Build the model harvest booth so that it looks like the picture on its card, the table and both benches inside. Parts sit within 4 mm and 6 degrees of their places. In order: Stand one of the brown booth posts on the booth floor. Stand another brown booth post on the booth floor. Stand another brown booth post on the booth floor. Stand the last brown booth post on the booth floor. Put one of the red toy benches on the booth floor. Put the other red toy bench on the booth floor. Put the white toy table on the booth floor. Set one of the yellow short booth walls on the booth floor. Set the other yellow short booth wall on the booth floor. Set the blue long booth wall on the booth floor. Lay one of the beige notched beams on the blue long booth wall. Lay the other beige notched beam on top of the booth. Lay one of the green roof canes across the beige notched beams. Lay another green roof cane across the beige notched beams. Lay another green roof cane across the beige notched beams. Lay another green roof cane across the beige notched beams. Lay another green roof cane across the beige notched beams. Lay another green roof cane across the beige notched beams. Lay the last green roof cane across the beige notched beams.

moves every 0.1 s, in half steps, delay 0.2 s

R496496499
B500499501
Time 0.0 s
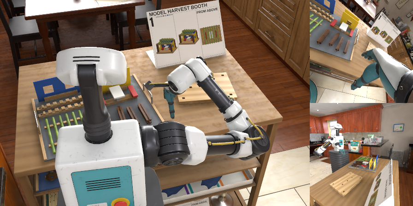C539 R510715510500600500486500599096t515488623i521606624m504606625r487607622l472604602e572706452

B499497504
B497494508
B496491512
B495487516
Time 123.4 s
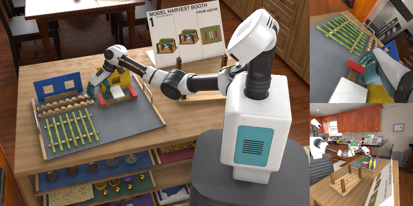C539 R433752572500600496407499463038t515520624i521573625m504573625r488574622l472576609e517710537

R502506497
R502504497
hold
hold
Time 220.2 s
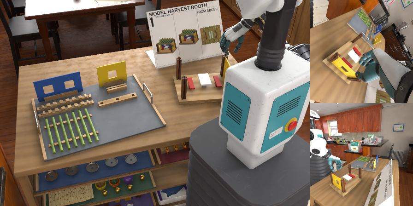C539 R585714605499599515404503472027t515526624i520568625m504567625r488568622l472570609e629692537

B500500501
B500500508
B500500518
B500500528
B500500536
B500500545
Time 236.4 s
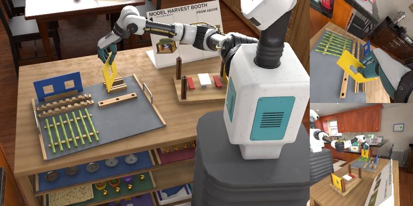C539 R446704570500600495401500488000t516541624i520555626m505552625r487548621l473551609e547675566

R498486460500468500500
R497486459500466500500
R494486462500466500500
R494486462500468500500t497530485i499477489
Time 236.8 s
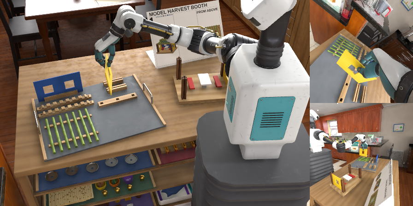C539 R445702561501600495408499461000t516541624i520555626m505552625r487548621l473551609e542679563

R497486462500468500500
R497486462501468498500
R497484462501468498500t497530484i498479490
R497484459500468500500
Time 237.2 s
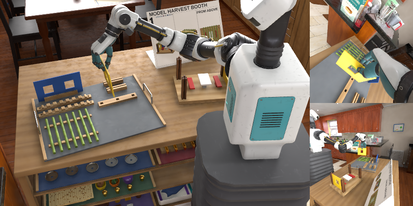C539 R444700554502600496418499442000t516540624i522554626m505552625r487549622l473551609e534682558

R496486461498468499500
R496486466498472499500i499478489r501494497
R498488473500480500500
R502490481500486500500
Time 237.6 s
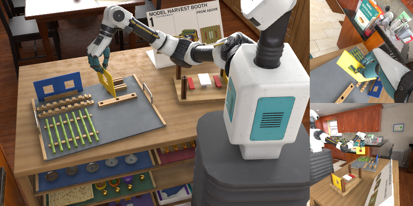C539 R443697546504600496435499424000t516541624i520554626m505552625r487549622l473551609e524684552

R502492488500490500500
R502494494
hold
hold
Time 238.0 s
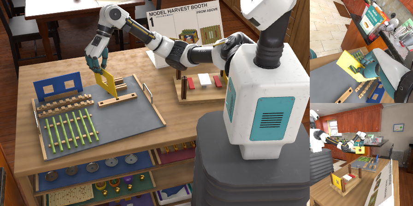C539 R443696544504600496440499420000t516541624i521554626m505552625r487549622l473551609e522685550

B500500497
B500500489
B500500476
B500500463
B500500452
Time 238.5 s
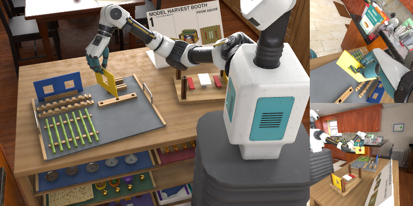C539 R445697547504600496438499422000t516541624i521554626m505552625r487549622l473551609e525685552

B500500443
B500500435
B500500429
B500500426
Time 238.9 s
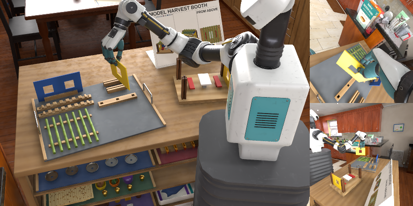C539 R462697565503600496426499432000t516541624i521554626m505552625r487549622l473551609e544684557

B500500425
R501496496 B500500425
B500500429
B500500435
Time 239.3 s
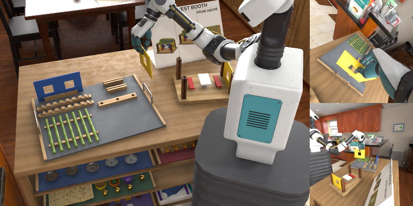C539 R492697586502600495413499451000t516541624i521554626m505552625r487549622l473551609e570685560

B500500443
B500500454
R500496497501500498500t496530485m500495498r502493497 B500500465
B500500477
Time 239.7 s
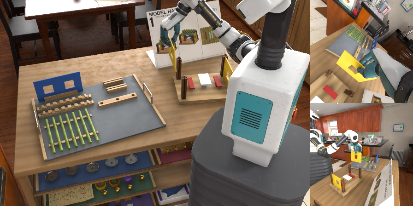C539 R522696598501600495405499469000t516541624i521554626m505552625r487549622l473551609e590685558

B500500489
hold
hold
R500498497502500501500 B500500500
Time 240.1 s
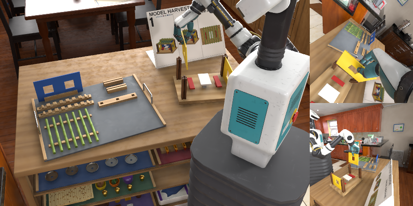C539 R529696600501600495404500474000t516540624i521554626m504552625r487548622l473551609e594685557

R501500496
R499504494502498504500
R498506493504498508500
R498508493504498508500
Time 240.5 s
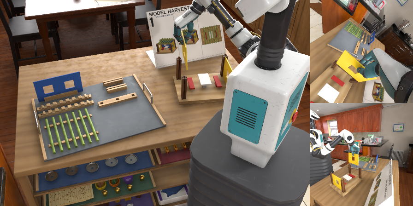C539 R529697600500600496404499473000t516540624i521554626m504552625r487548622l473551609e596685556

R498508493504498508500
R497508495504498508500
R497508495505498507500
R497510495502498504500
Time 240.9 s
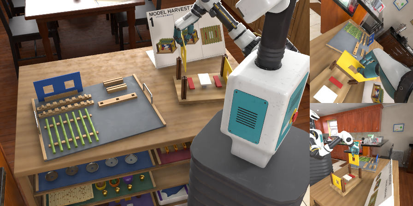C539 R528700600494600499404494472000t516540624i521554626m504552625r487548622l473551609e600686556

R499510494500498503500
R501510496
R500508497
R500506497
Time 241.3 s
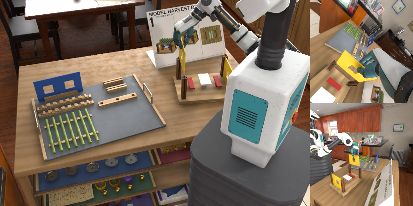C539 R527703599492600500405492470000t516540624i521554626m504552625r487548622l473551609e602687555

R500504497
hold
hold
hold
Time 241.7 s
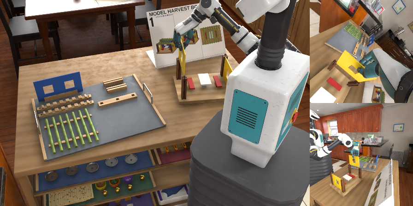C539 R527704599492600500405492470000t516540624i521554626m504552625r487548622l473551609e602688554

hold
R501498496
R502500497
R502500497
R501502498
R500504497
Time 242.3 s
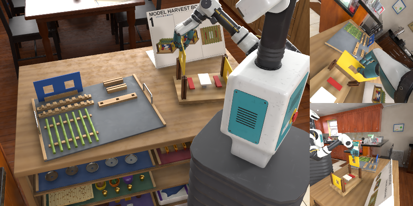C539 R528705599492600500405492470000t516540624i521554626m504552625r487548622l473551609e603688554

R498504499
R500502500497500500500
R499502502496500499500
R499504502496500499500
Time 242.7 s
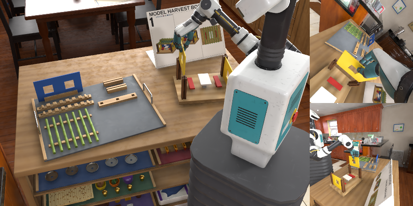C539 R527707600491600499405491470000t516540624i521554626m504552625r487548622l473551609e602688554

R500504500496500499500
R500502500
R500500500
R500498497500500500500
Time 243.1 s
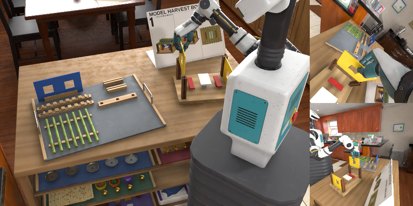C539 R527708600492600496405491471000t516540624i521554626m504552625r487548622l473551609e600688554

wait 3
R501498498
R501500498499500502500
R500504497
R500506497
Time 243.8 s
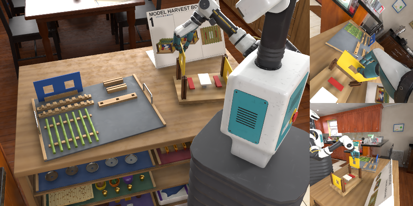C539 R527709601492600495405491471000t516540624i521554626m504552625r487548622l473551609e600688554

R500508497
R500510497
R501510496
R501508496
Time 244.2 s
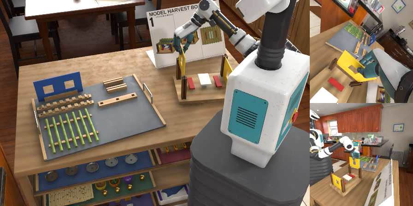C539 R527711601491599495405490471000t515540624i521554626m504552625r487548622l473551609e600689554

R500506497
R500508497
R501508496
R501508496
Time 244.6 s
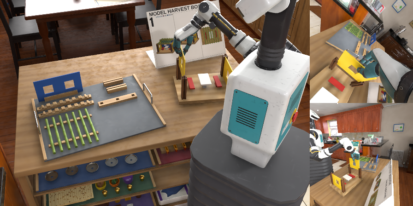C539 R527713601491599495405490471000t515540624i521554626m504552625r487548622l473551609e600690553

R500508497
R500508497
R501508496
R501508496
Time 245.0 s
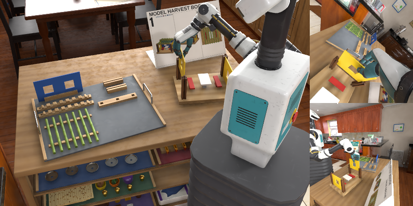C539 R527716601491599495405490471000t515540624i521554626m504552625r487548622l473551609e600691552

R500508497t496529485m500496498r502493496
R500508497
R500508497
R501508498i498478489r502492496
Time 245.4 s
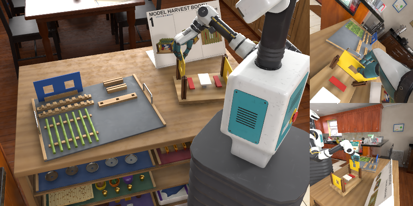C539 R527719601491599495405490471000t515540624i521554626m504552625r487548622l473551609e600692552

R501508498
R501506496
R501506496
R500508497i497479490r501493496
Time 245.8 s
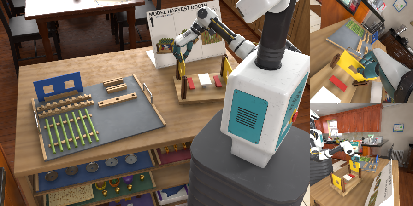C539 R527722601491599495405490471000t516540624i522554626m504552625r488549622l473551609e600693551

R500508497
R498508496
R500508497
R500508497
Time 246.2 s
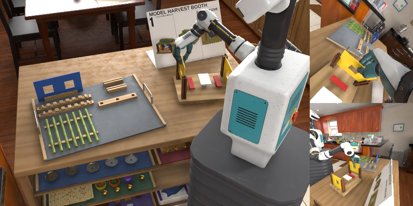C539 R527724601491599495405490471000t516540624i522554626m504552625r488548622l473551609e600694551

R501506496
R501506496
R500508497
R500508497
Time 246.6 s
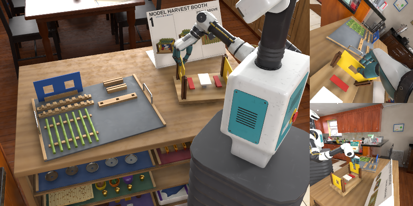C539 R527726601491599495405490471000t516540624i522554626m504552625r488548621l473551609e600695550

R500508497
R500508497
R500508497
R500508497
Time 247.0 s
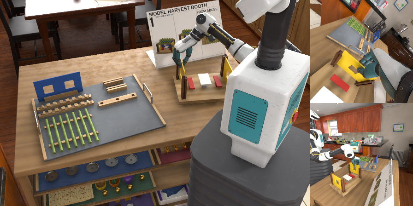C539 R527729601491599495405490471000t516540624i522554626m504552625r488548621l473551609e599695549

R501508496
R501508496
R500506497
R500506497
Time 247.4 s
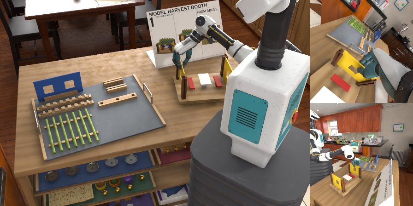C539 R527731600492599495405490471000t516540624i522554626m504552625r488548621l473551609e599696549

R500506497i497478489
R501508498
R501508498
R500508497
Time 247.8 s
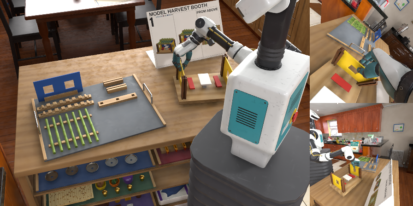C539 R527734601492599495405490471000t516540624i523554626m504552625r488549621l473551609e599697548

R500506497i496479490
R500506497
R500506497
hold
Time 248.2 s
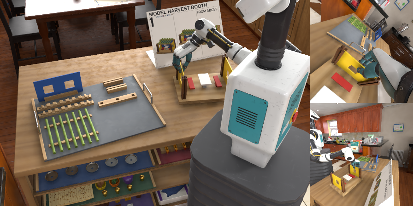C539 R527736601491599495405490471000t516540624i523554626m504552625r488549621l473551609e598698548

R500496497
R500496497
hold
hold
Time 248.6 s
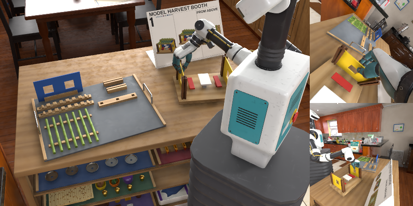C539 R527736601491599495405490471000t516540624i523554626m504552625r488549621l473551609e598698548

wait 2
Rt497521491i497484493m500498499r501495497
Rt499506498i499495499m500499500r500498499
Rt500499500i501501500m500501500r500501500l500501500
Rt500497500i502503500m500503500r500503500l500504500
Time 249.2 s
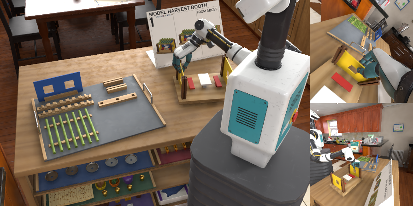C539 R527736601491599495405490471000t516539624i521555626m504553625r487549622l473551609e598698548

R501498496t500495500i501509501m500506500r500506500l500506500
Rt499486500i500514500m500512500r500519501l499514500
Rt499489500i499511499m500512500r500515500l500511500
Rt499493500i499504498r500511500l499511500
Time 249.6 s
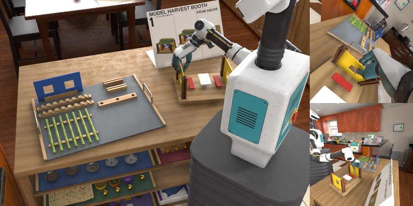C539 R527736601491599495405490471019t515530625i523566627m504562625r487562622l472561609e598698548

Rt500499500i499500499l500507500
hold
R501494498l501502500
R501490498
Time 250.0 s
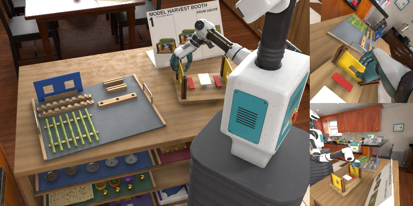C539 R527736601491599495405490471026t515526624i521568625m504567625r487568622l472570609e598698548

R500484497
R500474497
R500462497
R500448497
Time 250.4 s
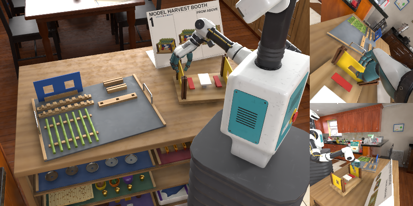C539 R527734601492599495405490471026t515526624i521568625m504567625r487568622l473570609e598697548

R501438496
R499428494
R498428496
R498442499
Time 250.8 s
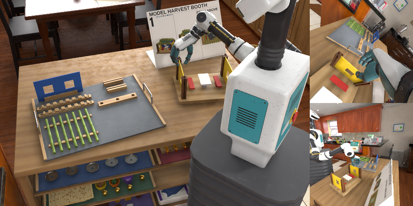C539 R527719601491600495405490471026t515526624i521568625m504567625r487568622l473570609e600693551

R500464497
R500482497
hold
hold
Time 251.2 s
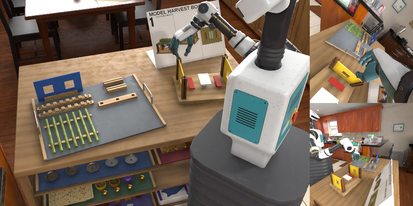C539 R527713601491600495405490471026t515526624i521568625m504568625r487568622l473570609e600690553

hold
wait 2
B503503505
B510510519
B518519536
